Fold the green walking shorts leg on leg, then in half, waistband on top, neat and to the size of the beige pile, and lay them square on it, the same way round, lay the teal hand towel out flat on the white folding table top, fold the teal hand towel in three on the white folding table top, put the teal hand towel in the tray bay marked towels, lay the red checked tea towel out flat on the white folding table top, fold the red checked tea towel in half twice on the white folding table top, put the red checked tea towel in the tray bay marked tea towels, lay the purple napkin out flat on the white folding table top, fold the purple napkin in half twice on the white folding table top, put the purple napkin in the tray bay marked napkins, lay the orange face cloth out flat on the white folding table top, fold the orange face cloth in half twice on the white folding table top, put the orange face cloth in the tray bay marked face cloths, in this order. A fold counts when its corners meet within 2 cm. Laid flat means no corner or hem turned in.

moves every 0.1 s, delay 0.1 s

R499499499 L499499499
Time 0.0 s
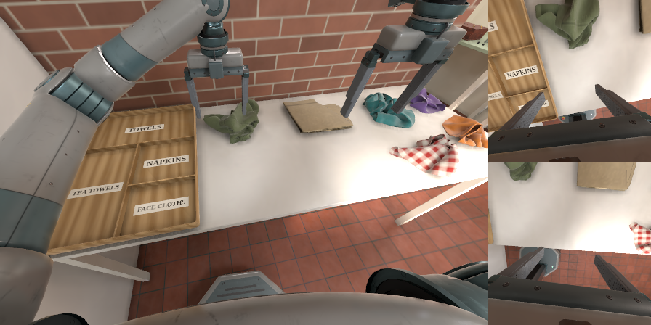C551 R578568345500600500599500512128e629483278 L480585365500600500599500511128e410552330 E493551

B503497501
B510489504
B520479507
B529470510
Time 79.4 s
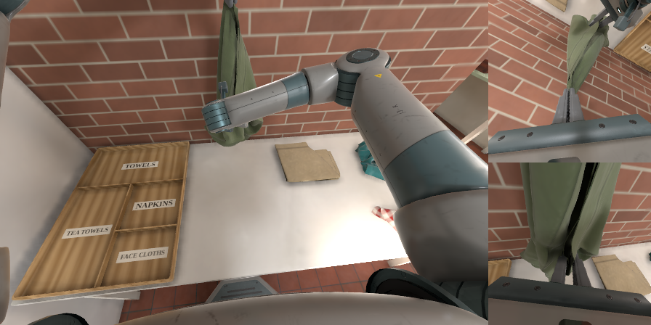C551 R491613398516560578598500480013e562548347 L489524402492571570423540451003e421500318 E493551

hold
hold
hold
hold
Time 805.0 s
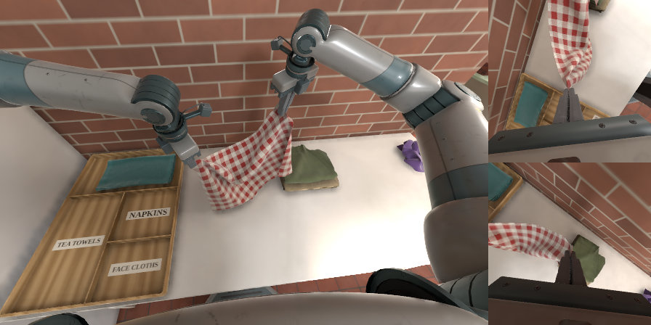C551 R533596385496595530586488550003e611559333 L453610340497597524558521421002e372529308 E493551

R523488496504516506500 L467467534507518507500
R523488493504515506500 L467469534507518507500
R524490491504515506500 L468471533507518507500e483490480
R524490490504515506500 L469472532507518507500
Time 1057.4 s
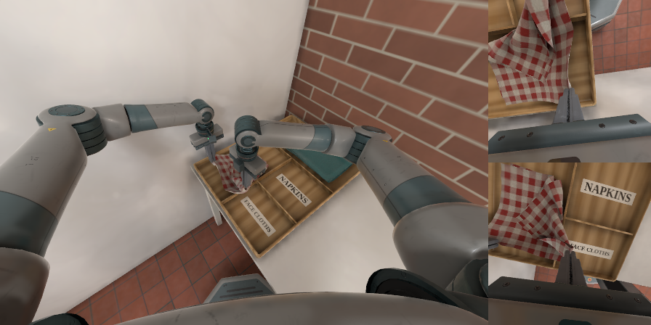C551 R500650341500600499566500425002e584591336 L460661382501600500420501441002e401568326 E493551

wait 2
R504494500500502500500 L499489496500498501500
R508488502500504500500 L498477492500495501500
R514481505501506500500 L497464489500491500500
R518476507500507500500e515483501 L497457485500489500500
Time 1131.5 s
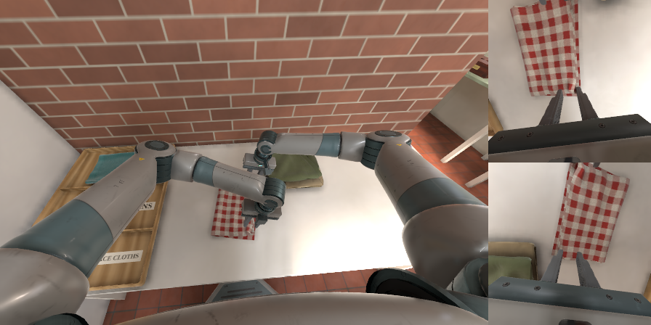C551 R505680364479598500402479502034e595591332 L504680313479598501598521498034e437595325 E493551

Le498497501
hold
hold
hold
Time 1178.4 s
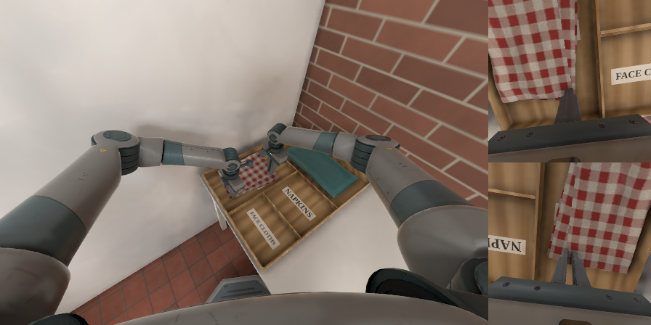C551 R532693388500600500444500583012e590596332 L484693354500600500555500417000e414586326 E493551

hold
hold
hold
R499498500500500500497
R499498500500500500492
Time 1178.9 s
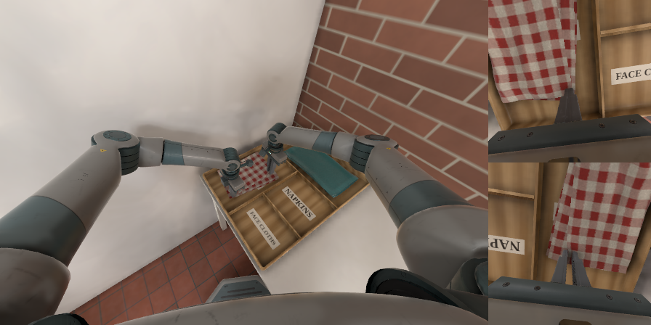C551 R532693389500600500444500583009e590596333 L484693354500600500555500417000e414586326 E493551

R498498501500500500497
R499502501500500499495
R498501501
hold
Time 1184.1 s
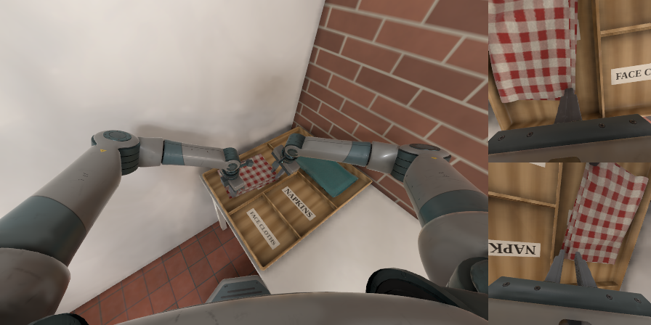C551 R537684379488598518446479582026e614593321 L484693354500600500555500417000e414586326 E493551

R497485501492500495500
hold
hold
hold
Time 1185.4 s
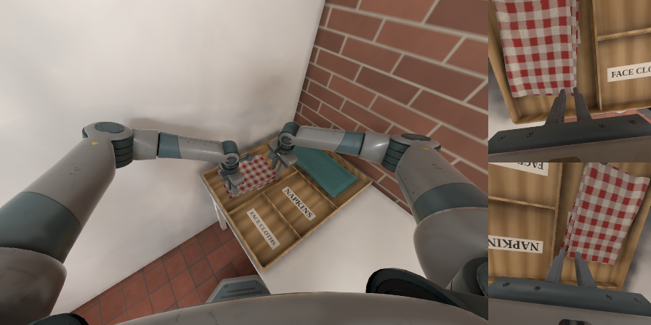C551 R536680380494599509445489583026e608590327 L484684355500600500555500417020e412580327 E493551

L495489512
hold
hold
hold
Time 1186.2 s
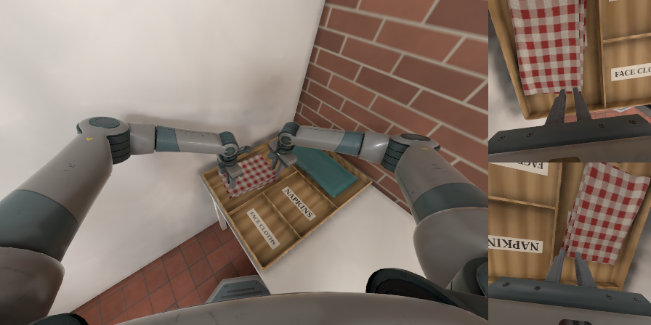C551 R536680380494599508445490583027e608590327 L482680360500600500555500417020e412577327 E493551

R497520505494500495497
R498523504494499496500
R498524503495500497500
R499521501
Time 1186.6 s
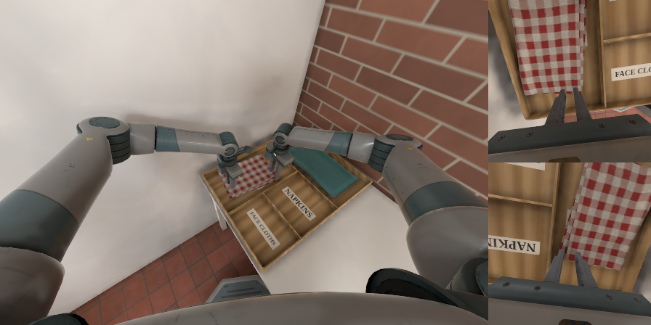C551 R536688381499600501444499583028e599593329 L482680360500600500555500417020e412577327 E493551

R499516499499500499500e487507503
R500510498 L499499499
hold
hold
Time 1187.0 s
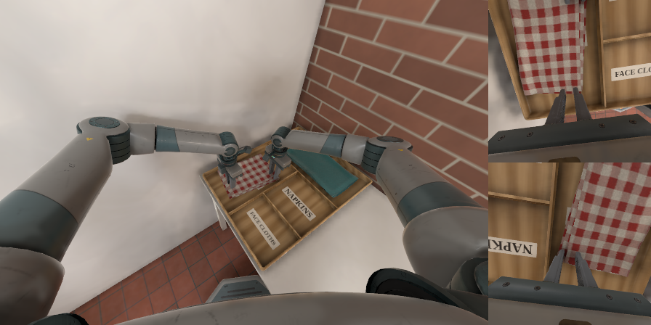C551 R535692382500600500444500583028e597595330 L482680360500600500555500417020e412577327 E493551

hold
hold
R499499500500500500495
R498499501500500500490
hold
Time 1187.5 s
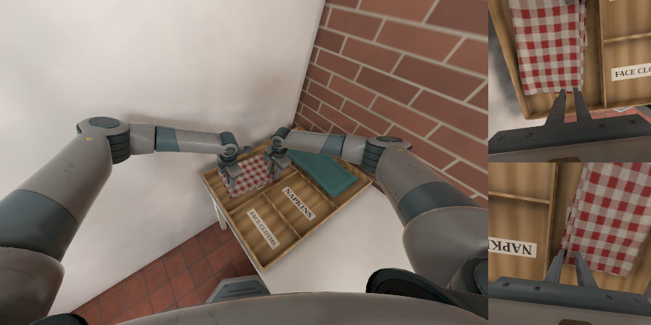C551 R535693382500600500444500583018e597595330 L482680360500600500555500417020e412577327 E493551

R497499501500500499496
R497499501
R497499501500500500496
R498498502
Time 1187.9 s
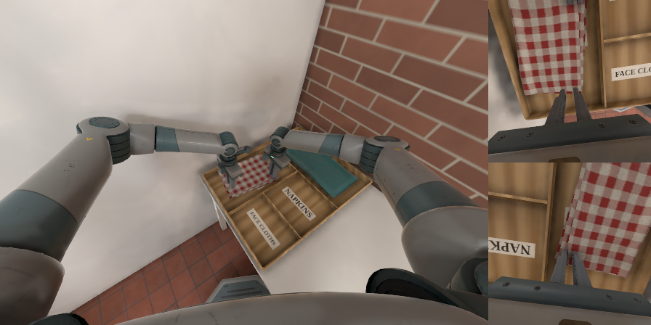C551 R535693382500600500444501583010e596595330 L482680360500600500555500417020e412577327 E493551

R498498502501500500497
R498498502
R499499502501500500495
R498499502500500500500
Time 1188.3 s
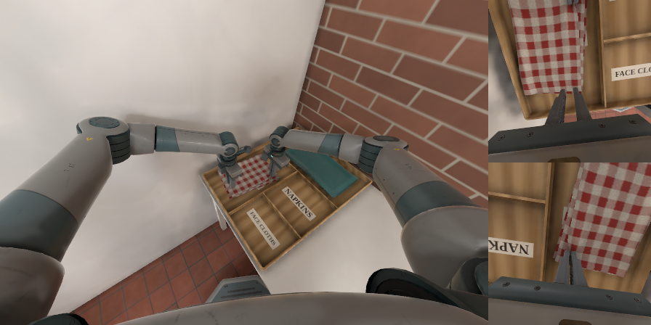C551 R534692383500600500444500583002e595595331 L482680360500600500555500417020e412577327 E493551

hold
hold
hold
hold
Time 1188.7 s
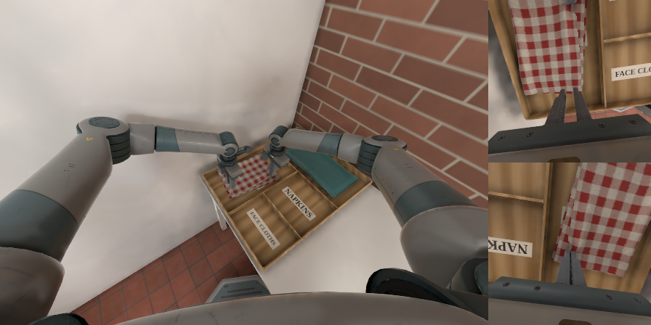C551 R534692384500600500444500583002e594595331 L482680360500600500555500417020e412577327 E493551

R498494500502500501500
R498490500503500502500
R498485499504500503500
R498481498506500504500
R496476498508500505500
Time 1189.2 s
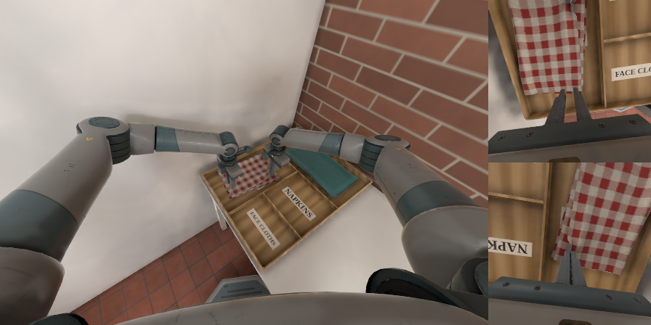C551 R534690384498600502444497583002e596594330 L482680360500600500555500417020e412577327 E493551

R495473498510500507500
R496476497511500508500
R499482495512500508500
R503491492512500508500
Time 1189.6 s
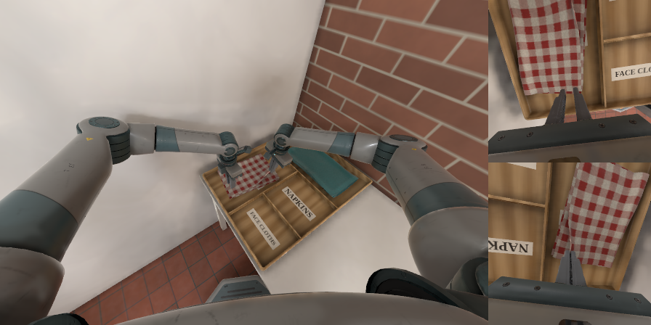C551 R533683384492599512445486582002e604592328 L482680360500600500555500417020e412577327 E493551

R507497490511500507500
R508506489509500507500
R508513491508500506500
R506517492508500505500
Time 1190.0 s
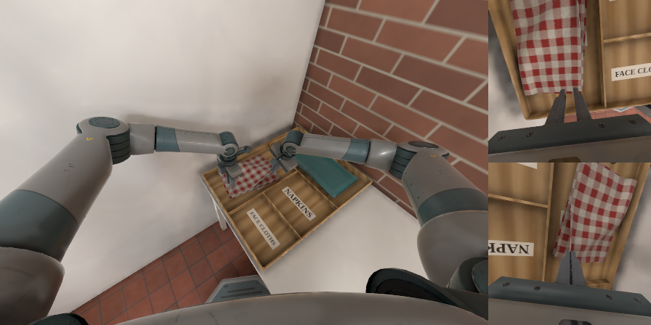C551 R534682382485596523447472580002e613593322 L482680360500600500555500417020e412577327 E493551

R505517493508500505500
R504514493507500504500
R503511495505500504500
R501507496
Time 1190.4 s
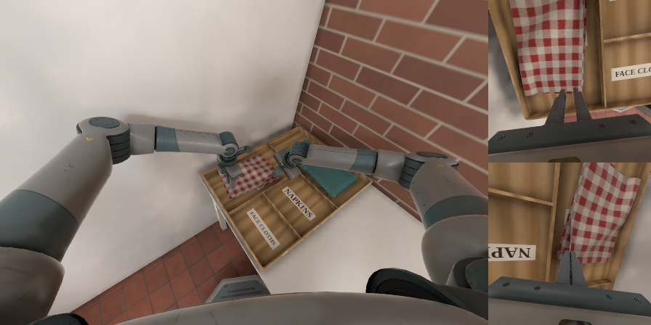C551 R536687380479593531449463577002e618597316 L482680360500600500555500417020e412577327 E493551

R501503497502500501500
hold
R500499499501500500500
R499499499
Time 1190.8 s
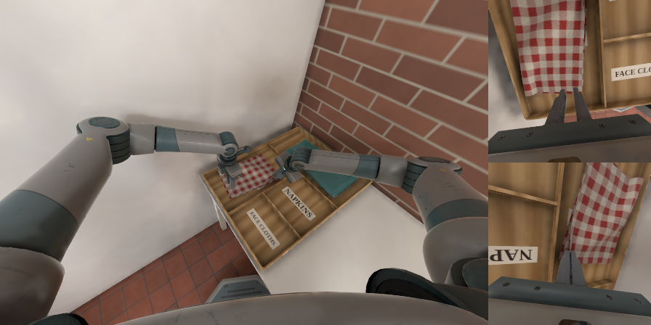C551 R537689379478591534449460576002e620598314 L482680360500600500555500417020e411577327 E493551

hold
R500499498500500500515
R502497495499500500514
R504495492498500498511
R504493491493500495500e494489512
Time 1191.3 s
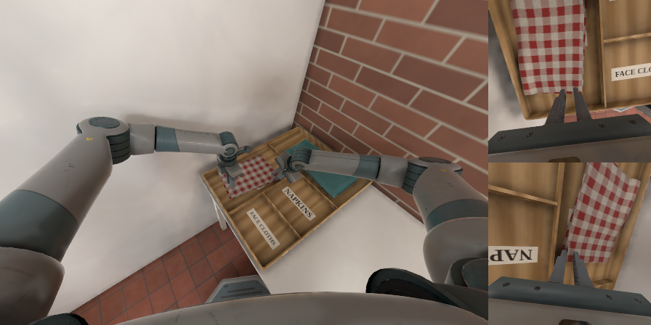C551 R537689379477591533449460576017e620598313 L482680360500600500555500417020e411577327 E493551

R503490492487500491500
R499486497483500488500
R496482501481500487500
R493480505483500488500
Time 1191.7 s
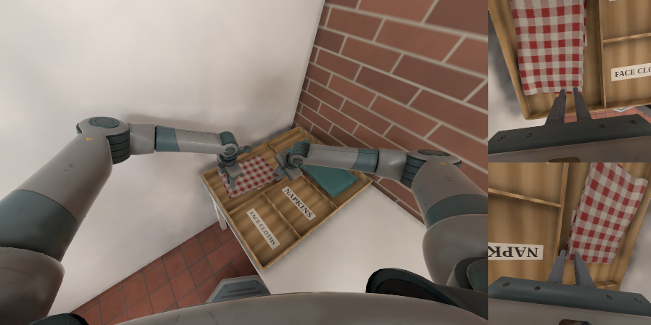C551 R538687377484596524447471580024e617594318 L482680360500600500555500417020e411577328 E493551

R493479507486500491500
R495484505490500494500
hold
R498496500
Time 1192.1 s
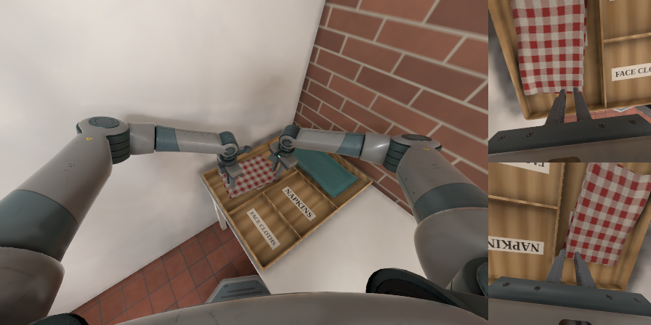C551 R537681379495600508445491583024e608589327 L482680360500600500555500417020e412577327 E493551

hold
hold
hold
hold
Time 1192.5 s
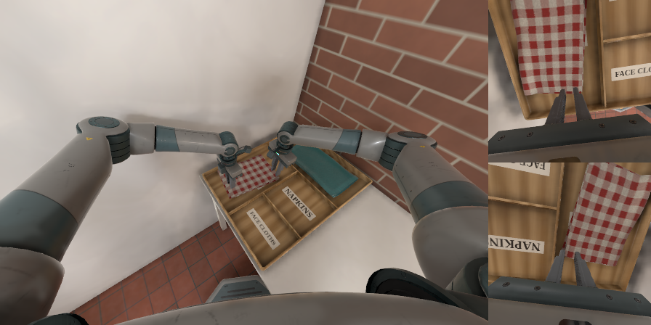C551 R536680379496600505445493583024e606589328 L482680360500600500555500417020e411577327 E493551

R502503498499500499491
R505508497498500498476
R508515496496500497500
R508520496496500496500
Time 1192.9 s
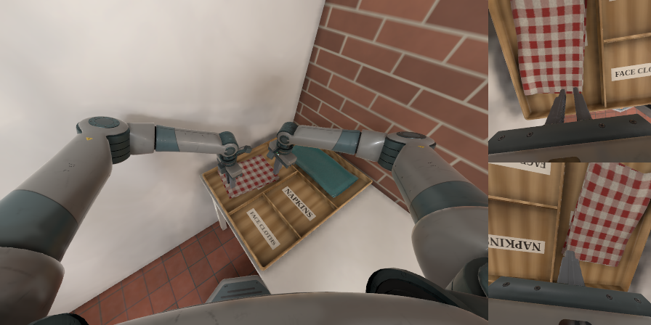C551 R537682379497600504445495583000e606589328 L482680360500600500555500417020e412577327 E493551

R506525496496500497500
R504527496
R502523497
R500516498
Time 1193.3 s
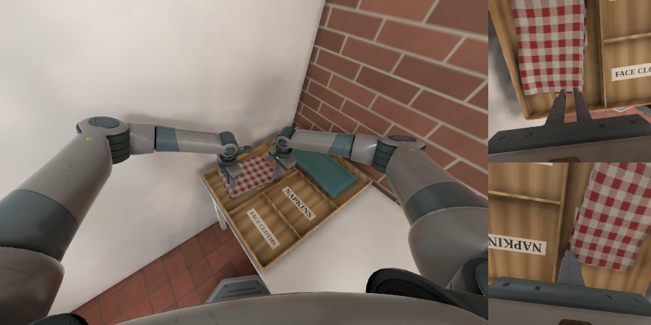C551 R539691378500600500445500583000e602593328 L482680360500600500555500417020e412577327 E493551

hold
hold
R500501499
R500500499
hold
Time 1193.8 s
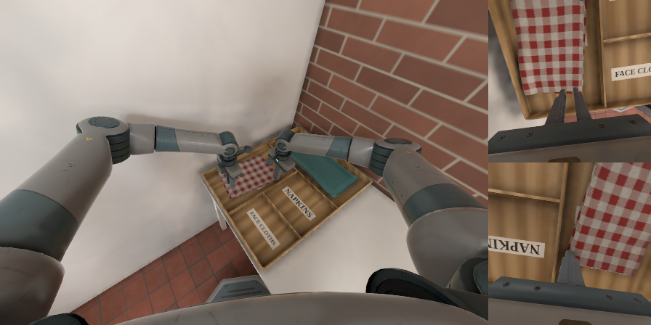C551 R540693378500600500445500583000e602595328 L482680360500600500555500417020e412577327 E493551

hold
R499492499
R499483500500500500514
R497475501500500500508
R495470503500500500509e499484507
R489471508
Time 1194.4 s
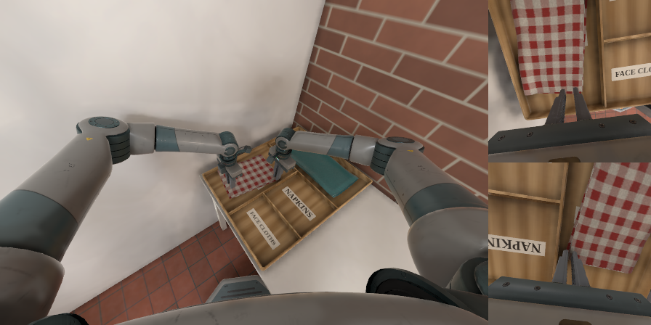C551 R539688378500600500445500583006e603592328 L482680360500600500555500417020e412577327 E493551

R484473514500500500512
R481479518
R482483519
R487490513
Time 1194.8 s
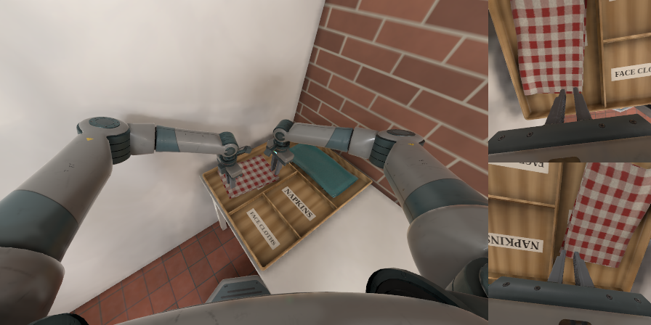C551 R536682382500600500445500583020e600589331 L482680360500600500555500417020e412578327 E493551

hold
hold
R498498500
hold
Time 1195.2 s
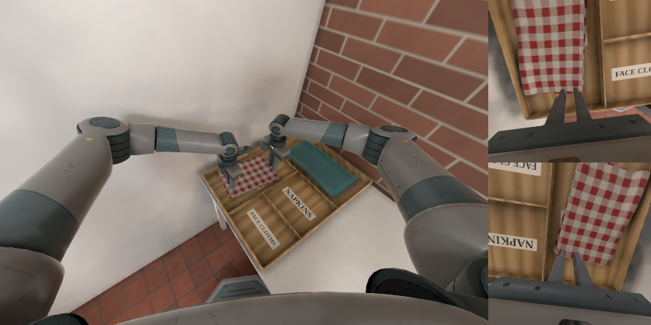C551 R533680385500600500445500583020e596588333 L482680360500600500555500417020e412578327 E493551

hold
hold
R503493491500500500505 L502494497500500500505
R507488482 L504488495
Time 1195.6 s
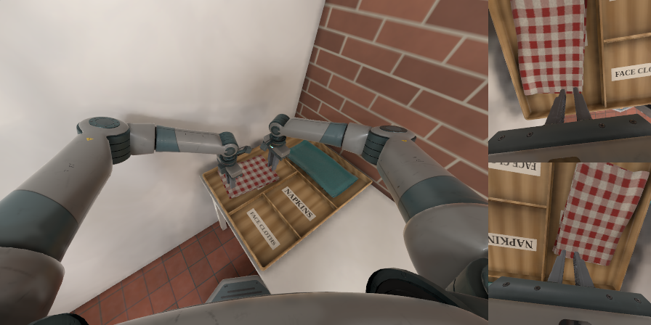C551 R532680385500600500445500583020e596588333 L482680360500600500555500417023e412578327 E493551

R511480471 L506480492
R514476463500500500504 L506475490500500500504e500485504
R517473458 L506472488e499482504
R519472458 L505471488
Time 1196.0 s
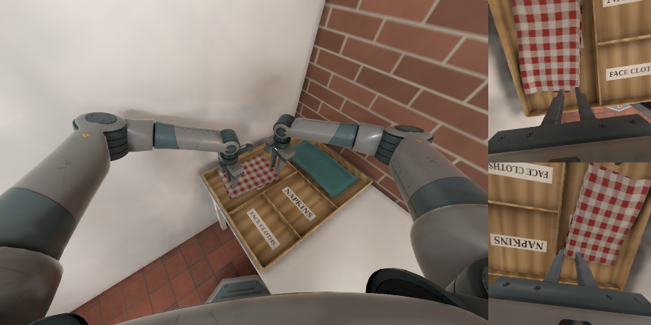C551 R536674377500600500445500583029e603586331 L484674358500600500555500417029e411575328 E493551

R518475463 L504475489
R514480470e522487490 L503480491
R509487481 L502487494
R504492489499500499504 L501492497500500500504
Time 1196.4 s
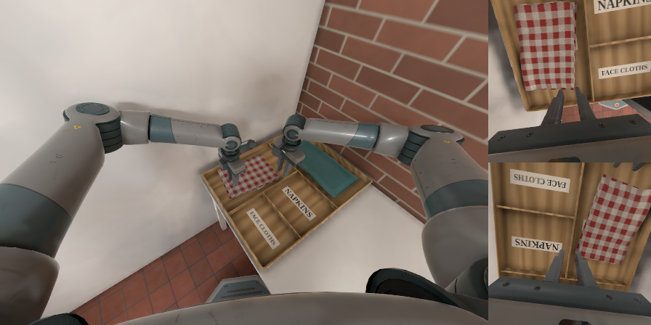C551 R541666367500600500445499583029e613582326 L485667355500600500555500417029e410569329 E493551

R501496495 L500497498
R500498497500500500497 L499499498500500500497
L499499498
R500499499500500500500
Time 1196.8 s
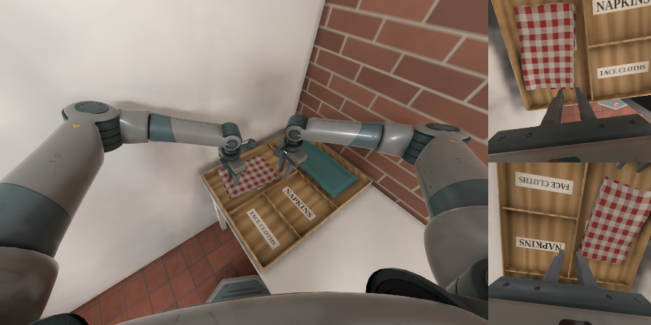C551 R542665365500600500445500583030e616580325 L486666355500600500555500417030e411568329 E493551

hold
hold
R499499499
hold
